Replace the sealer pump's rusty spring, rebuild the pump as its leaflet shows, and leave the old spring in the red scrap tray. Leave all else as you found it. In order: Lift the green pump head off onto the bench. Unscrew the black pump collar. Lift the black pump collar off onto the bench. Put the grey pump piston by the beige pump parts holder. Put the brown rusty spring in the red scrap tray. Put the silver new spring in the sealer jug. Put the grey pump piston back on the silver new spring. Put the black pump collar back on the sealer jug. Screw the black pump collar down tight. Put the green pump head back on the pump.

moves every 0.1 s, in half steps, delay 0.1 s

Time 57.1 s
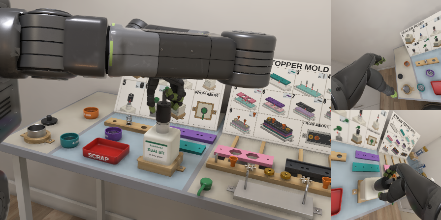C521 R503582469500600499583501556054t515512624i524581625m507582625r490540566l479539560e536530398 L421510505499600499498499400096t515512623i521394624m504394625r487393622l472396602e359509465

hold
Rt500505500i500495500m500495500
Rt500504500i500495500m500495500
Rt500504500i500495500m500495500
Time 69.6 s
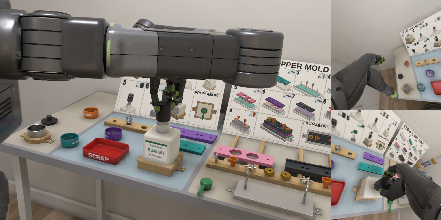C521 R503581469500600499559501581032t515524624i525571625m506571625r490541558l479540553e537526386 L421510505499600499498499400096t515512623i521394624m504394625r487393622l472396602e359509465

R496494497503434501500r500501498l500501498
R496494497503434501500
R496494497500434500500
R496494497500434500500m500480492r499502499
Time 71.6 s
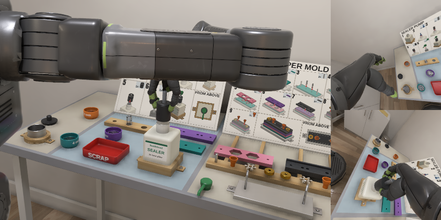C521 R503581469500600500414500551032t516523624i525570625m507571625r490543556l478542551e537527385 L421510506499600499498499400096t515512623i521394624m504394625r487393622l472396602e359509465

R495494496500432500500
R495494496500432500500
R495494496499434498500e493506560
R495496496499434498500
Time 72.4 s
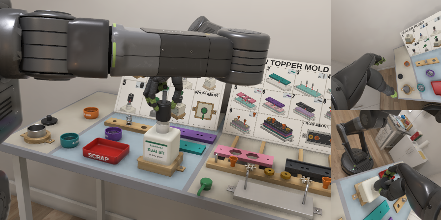C521 R502581469500600500407500463032t517523624i525570625m507570625r490543556l478542551e534531408 L421510506499600499498499400096t515512623i521394624m504394625r487393622l472396602e359509465

R497494495499432498500
R498496496499432498500
R498496496499434498500
R498496496499434498500e484496538
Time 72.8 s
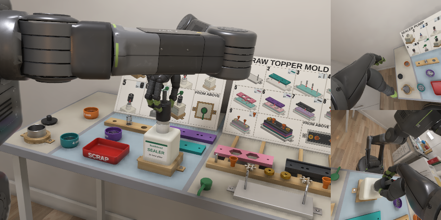C521 R502581469499600501433500425032t517523624i525570625m506570625r490543556l478542551e530531417 L421510506499600499498499400096t515512623i521394624m504394625r487393622l472396602e359509465

R498496496499450498500
R500496496499474498500
R500496496
hold
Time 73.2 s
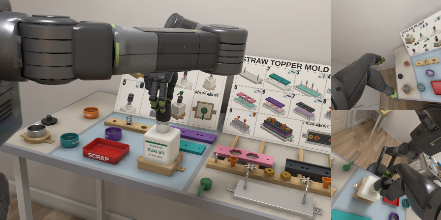C521 R502581469499600501457500410032t517523624i525570625m506570625r490543556l478542551e529531420 L421510506499600499498499400096t515512623i521394624m504394625r487393622l472396602e360509465

Rt501537485m500483493
R498498496500500500500
hold
hold
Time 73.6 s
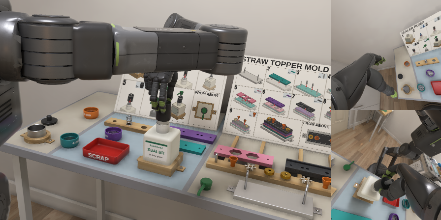C521 R502581469499600501457500410032t516523624i525570625m507570625r490543556l478542551e529531420 L421510505499600499498499400096t515512623i521394624m504394625r487393622l472396602e360509465

hold
R496498497500500500500
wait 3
Rt501533488i497483495m499485494
Rt500516496i498492498m500493498
Rt500499500i500501500m501500500
Rm500501500
R499498498t500499500i500502500m500502500
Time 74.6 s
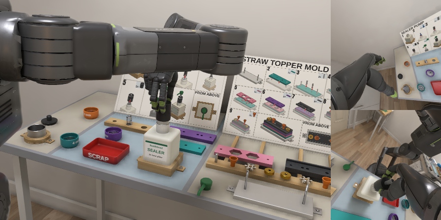C521 R502581469498600501457500410035t517520624i525571625m507571625r490543556l478542551e529531420 L421510505499600499498499400096t515512623i521394624m504394625r487393622l472396602e360509465

Rt500499500i500502500m500502500
Rt500497500i500504500m500504500
Rt499491500i500509500m500509500r500498504l500499504
Rt499490500i499510500m499510500l500499503
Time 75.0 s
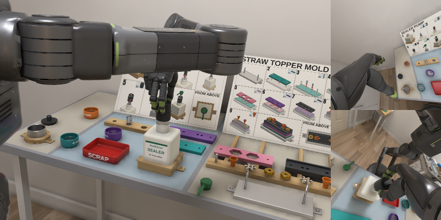C521 R502581469499600501457500410045t516516625i525577625m507576625r490543557l478541552e529531421 L421510505499600499498499400096t515512623i521394624m504394625r487393622l472396602e360509465

Rt499494500r500498507l501498506
Rr500500504l500500503
Rr500500504l500500503
Rl500500502
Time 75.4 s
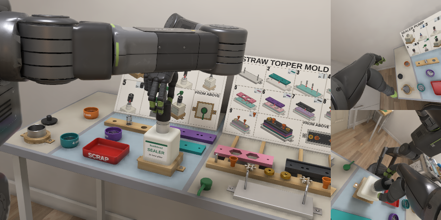C521 R502581469499600501457500410058t515510624i524583625m506583625r490541563l478540557e529531420 L421510505499600499498499400096t515512623i521394624m504394625r487393622l472396602e360509465

R496496497499528498500r500500502
R498494496498564496500
R500496496499588498500r500499501l501500501
R500496496500596500500r500499501
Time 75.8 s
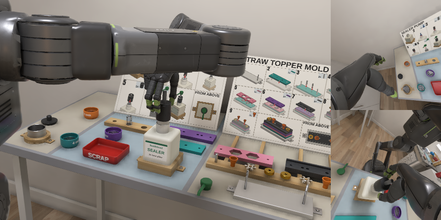C521 R502581469500600500428500430058t515510624i524583625m506583625r490541565l478540559e531531415 L421510506499600499498499400096t515512623i521394624m504394625r487393622l472396602e360509465

R498498496500596500500
R499496498500596500500l500499501
R497498499502596499500
R497496499503596501500
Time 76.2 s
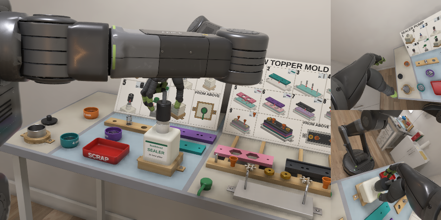C521 R502581469501600499401501489058t515510624i524583625m506583625r490540566l479539560e536530400 L421510505499600499498499400096t515512623i521394624m504394625r487393622l472396602e360509465

R498498496503596501500
R498496496503598501500
R496496497500598500500
R496496497500596500500e499490426
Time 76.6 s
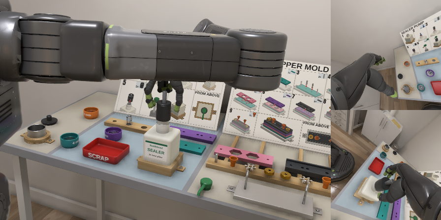C521 R502581469500600499416501554058t515510624i524583625m506583625r490540566l479539560e537527384 L421510505499600499498499400096t515512623i521394624m504394625r487393622l472396602e360509465

R497498499502592499500
R497498499502588499500
R497496499503584501500
R495498498500584500500
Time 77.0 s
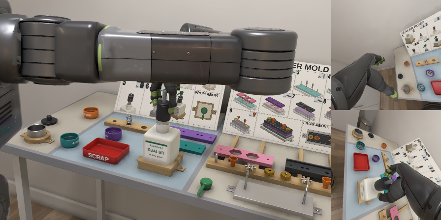C521 R503581469501600499462501592058t515510624i524583625m506583625r490540566l479539560e536525374 L421510505499600499498499400096t515512623i521394624m504394625r487393622l472396602e360509465

R496498500500584500500e502504499
R496498502500588500500
R499496503502590499500
R498498501502594499500
